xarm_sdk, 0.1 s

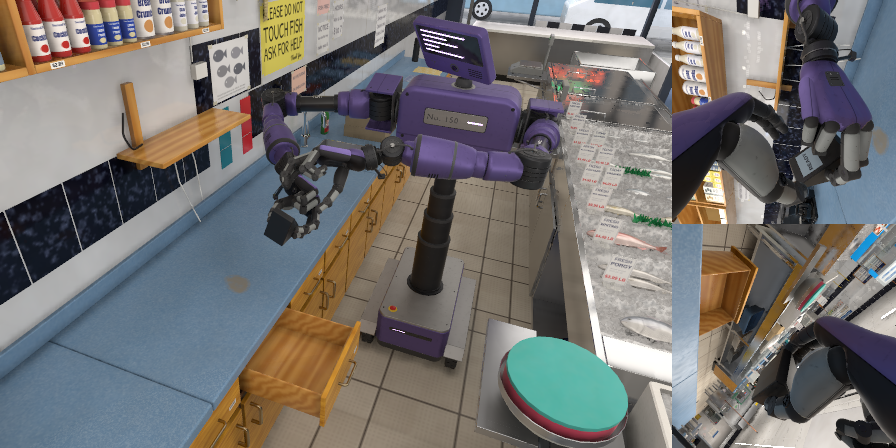R 852 -457 1033, 100 -2 -7, 0 97 -25, 75, tips 26 29 218, 42 128 219, 11 131 220, -18 75 98, -39 73 89. L 815 -403 1151, 69 -38 -62, 17 91 -36, 121, tips 27 -8 217, 41 -155 219, 11 -156 219, -17 -70 116, -37 -68 105. Camera 2085 145 1893, -81 -27 -53, -35 94 5
right.set_servo_cartesian([851.5, -457.0, 1033.4, -104.8, 75.0, -105.6])
right.set_gripper_position(377)
right.move_thumb(26.1, 28.5, 217.5)
right.move_index(41.6, 127.9, 219.3)
right.move_middle(10.9, 130.8, 219.6)
right.move_ring(-17.9, 75.0, 97.7)
right.move_little(-39.0, 73.5, 88.7)
left.set_servo_cartesian([814.8, -403.2, 1151.2, -149.6, 44.0, -168.6])
left.set_gripper_position(612)
left.move_thumb(26.7, -8.4, 217.4)
left.move_index(41.1, -155.3, 219.0)
left.move_middle(10.8, -155.6, 219.2)
left.move_ring(-17.2, -70.3, 115.8)
left.move_little(-37.4, -68.5, 104.5)

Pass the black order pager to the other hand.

right.set_servo_cartesian([852.1, -457.4, 1034.7, -103.9, 75.1, -104.6])
right.set_gripper_position(301)
right.move_thumb(27.0, 53.5, 213.6)
right.move_index(40.4, 115.9, 217.3)
right.move_middle(10.9, 116.8, 215.9)
right.move_ring(-18.3, 75.5, 97.2)
right.move_little(-37.7, 73.4, 89.4)
left.set_servo_cartesian([844.8, -419.8, 1136.2, -151.2, 40.4, -168.7])
left.move_thumb(26.7, -8.2, 217.4)
left.move_middle(10.8, -155.7, 219.2)
left.move_little(-37.0, -68.5, 104.7)
